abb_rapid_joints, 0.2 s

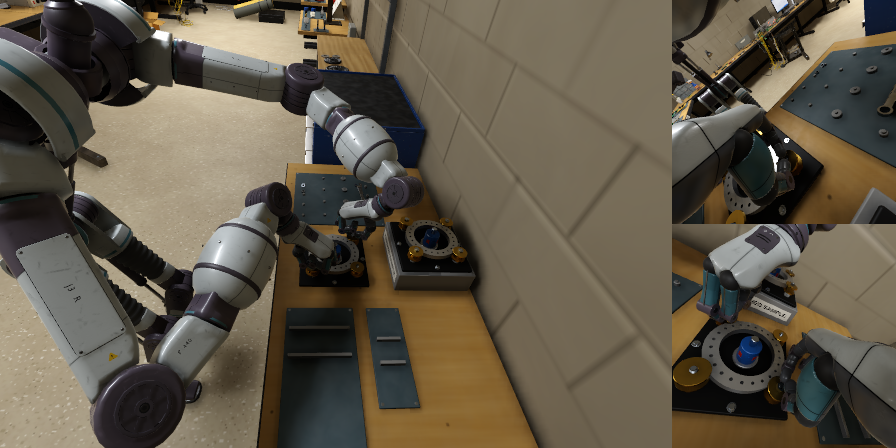R joints 60 41 -62 128 16 -100 83, 577 -109 848, 0 2 -100, 95 -30 -1, 0, tips 19 53 130, 31 65 134, 9 55 85. L joints 102 14 -100 68 105 -106 -146, 692 22 851, 0 0 -100, 92 -38 0, 0, tips 26 -44 135, 27 -70 136, 9 -55 80. Torso joints 481. Base. Camera 548 -706 1554, 9 74 -66, 100 -5 8
T_ROB_R: MoveAbsJ [60.1,41.4,-62.3,127.9,16.1,-99.5,82.9], vmax, fine, tool0;
T_ROB_R: g_MoveTo 0.0;
T_ROB_R: Set_thumb [18.9,52.8,129.9];
T_ROB_R: Set_index [30.6,64.7,133.7];
T_ROB_R: Set_middle [9.0,54.5,84.6];
T_ROB_L: MoveAbsJ [102.0,13.8,-99.5,68.1,104.9,-106.1,-146.4], vmax, fine, tool0;
T_ROB_L: g_MoveTo 0.0;
T_ROB_L: Set_thumb [26.1,-43.7,134.5];
T_ROB_L: Set_index [27.0,-69.8,136.4];
T_ROB_L: Set_middle [8.9,-55.1,79.6];
Set_torso [481.0];
Set_base [0.0,0.0,0.0];

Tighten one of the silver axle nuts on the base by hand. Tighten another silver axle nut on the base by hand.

T_ROB_R: MoveAbsJ [60.7,39.8,-63.2,127.6,15.1,-102.3,84.0], vmax, fine, tool0;
T_ROB_R: Set_thumb [25.9,63.8,124.9];
T_ROB_R: Set_index [30.6,51.7,126.7];
T_ROB_R: Set_middle [9.0,54.5,83.7];
T_ROB_L: MoveAbsJ [103.2,13.0,-102.3,70.4,100.9,-107.3,-155.9], vmax, fine, tool0;
T_ROB_L: g_MoveTo 0.2;
T_ROB_L: Set_thumb [29.6,-73.9,114.7];
T_ROB_L: Set_index [33.5,-43.4,116.6];
T_ROB_L: Set_middle [8.9,-55.0,79.7];
Set_base [0.0,0.2,0.0];
